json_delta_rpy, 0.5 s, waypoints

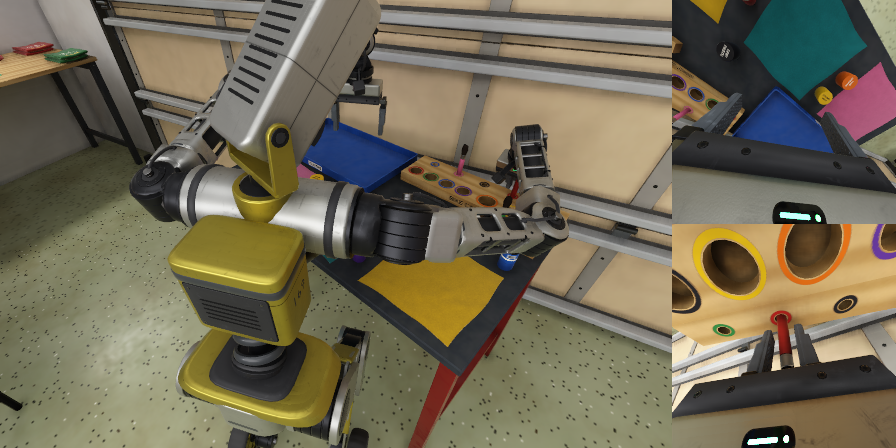R 566 -511 69, 37 -20 -91, 48 88 0, 29. L 462 -56 255, 0 0 -100, 0 100 0, 110. Base. Camera -349 -238 648, 72 22 -66, 27 -96 -3

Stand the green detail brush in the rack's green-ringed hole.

{"right": {"position": {"x": -46.2, "y": 22.5, "z": 70.0}}, "base": {"forward": 0.1, "left": 0.0, "turn_left": 0.0}}
